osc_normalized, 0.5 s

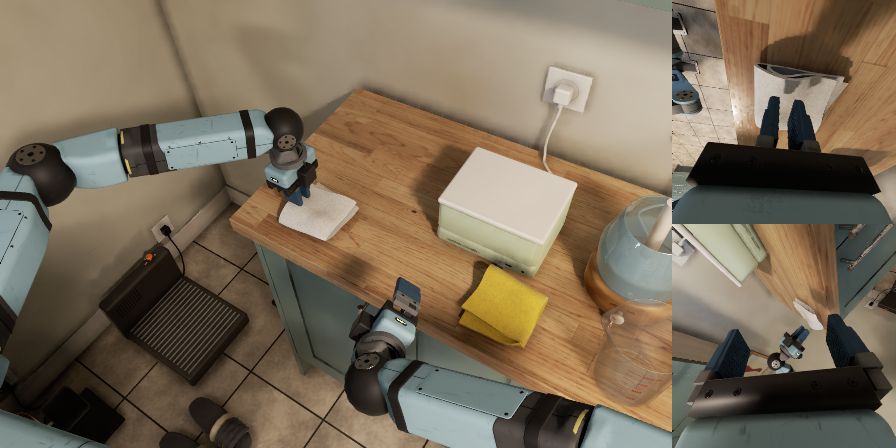R 557 -35 995, 80 37 -47, -58 28 -77, 94. L 721 285 933, 0 0 -100, 100 0 0, 14. Camera 186 -287 1775, 47 42 -77, 57 -82 -10

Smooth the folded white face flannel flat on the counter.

[-0.001, 0.003, 0.000, 0.000, 0.000, 0.000, -1.00, -0.003, 0.040, -0.207, 0.000, 0.000, 0.000, 0.70]
